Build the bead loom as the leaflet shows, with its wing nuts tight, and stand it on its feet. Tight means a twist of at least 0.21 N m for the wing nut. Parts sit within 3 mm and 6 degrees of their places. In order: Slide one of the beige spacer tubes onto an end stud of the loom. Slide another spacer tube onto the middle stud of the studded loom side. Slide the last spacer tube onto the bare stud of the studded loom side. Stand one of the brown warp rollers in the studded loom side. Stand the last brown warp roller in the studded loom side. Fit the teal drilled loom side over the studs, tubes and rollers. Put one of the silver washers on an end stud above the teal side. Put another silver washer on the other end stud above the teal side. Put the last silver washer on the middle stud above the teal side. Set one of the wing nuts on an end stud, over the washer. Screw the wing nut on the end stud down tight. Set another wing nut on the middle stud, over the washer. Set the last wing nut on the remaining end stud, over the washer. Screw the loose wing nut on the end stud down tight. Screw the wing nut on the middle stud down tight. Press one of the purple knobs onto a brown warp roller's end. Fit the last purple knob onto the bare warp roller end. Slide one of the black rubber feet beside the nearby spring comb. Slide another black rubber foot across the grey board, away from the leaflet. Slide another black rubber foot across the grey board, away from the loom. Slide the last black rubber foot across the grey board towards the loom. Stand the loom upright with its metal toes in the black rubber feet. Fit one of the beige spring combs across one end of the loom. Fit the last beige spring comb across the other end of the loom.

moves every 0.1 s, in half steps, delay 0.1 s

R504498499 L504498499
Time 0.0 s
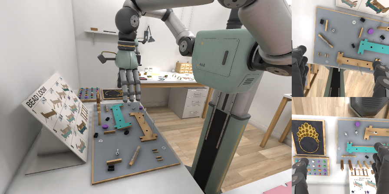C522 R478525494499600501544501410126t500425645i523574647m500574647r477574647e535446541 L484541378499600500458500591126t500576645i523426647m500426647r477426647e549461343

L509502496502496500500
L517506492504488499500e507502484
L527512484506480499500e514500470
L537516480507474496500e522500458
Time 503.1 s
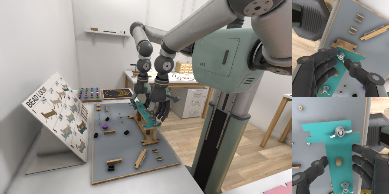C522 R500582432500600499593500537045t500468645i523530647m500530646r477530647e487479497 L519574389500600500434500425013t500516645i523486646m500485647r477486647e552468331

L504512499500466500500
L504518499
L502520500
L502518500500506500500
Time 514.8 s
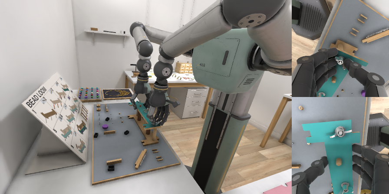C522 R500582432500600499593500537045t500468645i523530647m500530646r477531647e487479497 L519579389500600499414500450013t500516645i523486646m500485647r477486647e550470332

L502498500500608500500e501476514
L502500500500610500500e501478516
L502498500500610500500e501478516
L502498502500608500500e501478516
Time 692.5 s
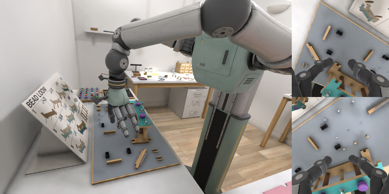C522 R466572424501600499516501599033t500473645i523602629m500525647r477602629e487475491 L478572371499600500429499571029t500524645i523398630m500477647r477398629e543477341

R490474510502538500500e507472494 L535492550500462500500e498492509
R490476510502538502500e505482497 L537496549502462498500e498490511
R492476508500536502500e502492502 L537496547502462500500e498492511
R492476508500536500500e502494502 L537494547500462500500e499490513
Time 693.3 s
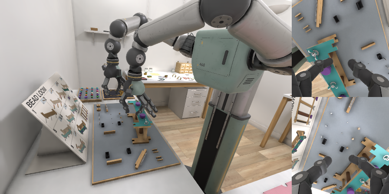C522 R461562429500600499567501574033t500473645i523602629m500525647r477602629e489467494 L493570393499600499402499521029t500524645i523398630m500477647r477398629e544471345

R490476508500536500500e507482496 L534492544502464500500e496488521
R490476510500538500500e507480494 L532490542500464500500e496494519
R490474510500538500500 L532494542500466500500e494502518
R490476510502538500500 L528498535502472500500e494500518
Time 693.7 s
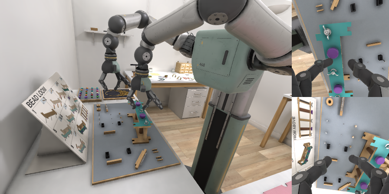C522 R458557431500600499585501553033t500473645i523602629m500525647r477602629e491464495 L499568403499600499400499493029t500524645i523398630m500477647r477398629e543469348

R490476508502538500500 L517498521502484500500e497496513
R492476508500536500500e507482494
R492476508500534502500e509480496
R493480506500528502500 L503496497500500500500
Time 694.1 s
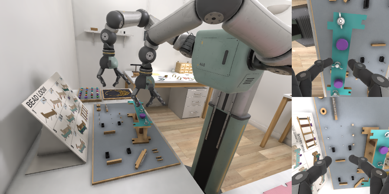C522 R454551434500600499597500523033t500473645i523602629m500525647r477602629e493460495 L503568408500600500402500480029t500524645i523398630m500477647r477398629e543469350

R498488502500516500500
hold
R502498500 L502500500
hold
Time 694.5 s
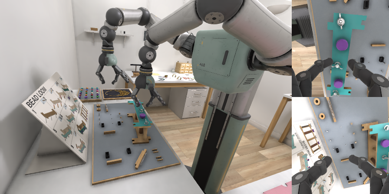C522 R453549435500600499599500513033t500473645i523602629m500525647r477602629e493460495 L503568408500600500402500480029t500524645i523398630m500477647r477398629e543469350

hold
hold
Lt500502501i500501500m500497501r500501501
Lt500515504i500507505m500485503r500507506
Lt500530505i500516511m500470504r500518513
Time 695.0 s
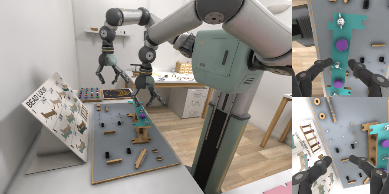C522 R453550434500600499599500513033t500473645i523602629m500525647r477602629e493460495 L503568408500600500402500480030t500525645i523399631m500477647r477398629e543469350

Lt500543501i500521512m500456500r500524515
Lt500539497i500516508m500466497r500522512
Lt500527495i500508503m500476495
Lt500515495i500501499
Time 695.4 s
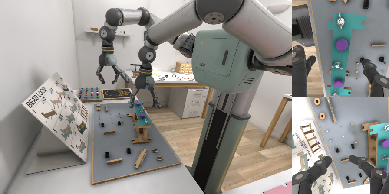C522 R453550434500600499599500513033t500473645i523602629m500525647r477602629e493460495 L503568408500600500402500480115t500566648i523426648m500434649r477422645e543469350

Li500497497
Lt500503498
Rt500497501i500499501m500503501r500499501 Lt500502499
Rt500486504i500493506m500515503r500493506 Li500499499
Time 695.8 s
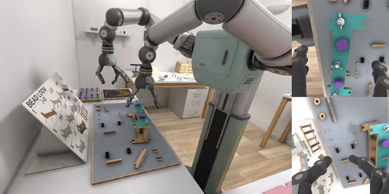C522 R453550434500600499599500513033t500473645i523602629m500525647r477602629e493460495 L503568408500600500402500480126t500574645i523427648m500426647r477426647e543469350

Rt500472504i500482512m500529503r500483512
Rt500460501i500476515m500542500r500476515 Li500501500
Rt500463497i500479512m500532498r500478512
Rt500476496m500521497
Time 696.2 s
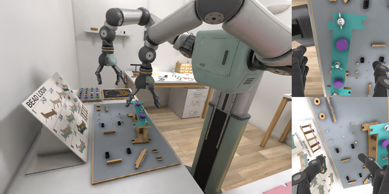C522 R453550434500600499599500513097t500444650i523583642m500559650r477584642e493460495 L503568408500600500402500480126t500576645i523426647m500426647r477426647e543469350

Rt500486496m500510497
Ri500497501
hold
L504502499t500496500i500503500m500504500r500504500
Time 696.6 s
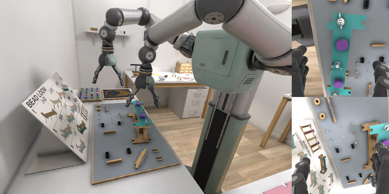C522 R453550434500600499599500513126t500427646i523575647m500573647r477574646e493460495 L503568408500600500402500480126t500576645i523426647m500426647r477426647e543469350

L504506501t500492500i500507500m500507500r500507500
L502512502t500490500i500510500m500510500r500509500
L502518500t500489500i500510500m500510500r500510500
L504526499t500491500i500510500m500510500r500510500
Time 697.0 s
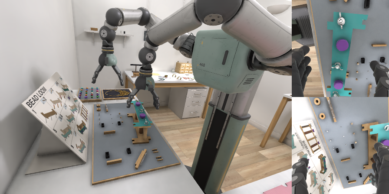C522 R453550434500600499599500513126t500424645i523574647m500574647r477574647e493460495 L503570408500600500402500480115t500567645i523435647m500435647r477435647e542471351

L504532499t500492500i500510500m500510500r500511500
L504536499t500494500i500511500m500511500r500511500
L504536501t500494500i500511500m500511500r500511500
L502530502t500493500i500511500m500511500r500511500
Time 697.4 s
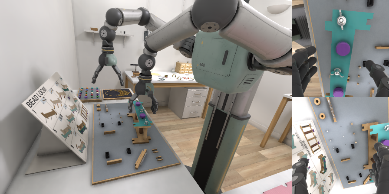C522 R453550434500600499599500513126t500424645i523574647m500574647r477574647e493460495 L503577408500600499402500480096t500559645i523446647m500446647r477446647e541474351

L504524499t500492500i500511500m500511500r500511500
L502520498t500491500i500510500m500511500r500511500
L502516500t500491500i500505500m500505500r500504500
L502508500t500490500i500504500m500504500r500504500
